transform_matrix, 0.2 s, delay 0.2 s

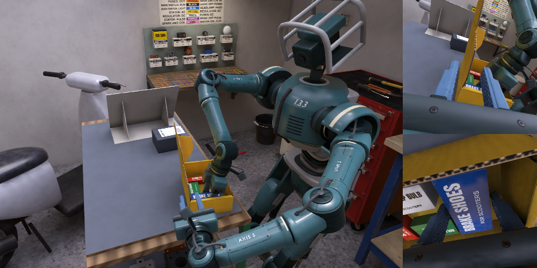R 441 39 886, 30 -5 -95, 16 99 0, 62. L 548 170 1027, -15 -99 0, -98 15 12, 34. Base. Camera 733 771 1596, -30 -82 -49, -94 34 1
right matrix: -0.941 0.157 0.299 0.441 0.149 0.988 -0.050 0.039 -0.303 -0.002 -0.953 0.886; gripper: 0.062
left matrix: 0.121 -0.981 -0.153 0.548 -0.019 0.152 -0.988 0.170 0.992 0.122 -0.001 1.027; gripper: 0.034
base: 0.000 0.000 0.000

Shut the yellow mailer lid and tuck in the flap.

right matrix: -0.941 0.157 0.300 0.440 0.149 0.988 -0.050 0.039 -0.304 -0.003 -0.953 0.908
left matrix: 0.120 -0.981 -0.154 0.548 -0.020 0.152 -0.988 0.170 0.993 0.122 -0.002 1.027
